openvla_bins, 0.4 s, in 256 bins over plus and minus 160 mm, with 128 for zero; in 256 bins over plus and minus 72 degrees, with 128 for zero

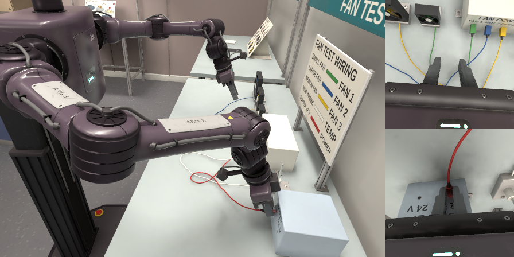R 207 219 647, 37 81 46, 16 -54 83, 10. L 181 -143 1014, 43 79 44, -15 54 -83, 32. Base. Camera 587, 2 -84 -55

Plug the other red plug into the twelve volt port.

128 128 128 128 128 128 78 128 128 128 128 128 128 74 128 128 128
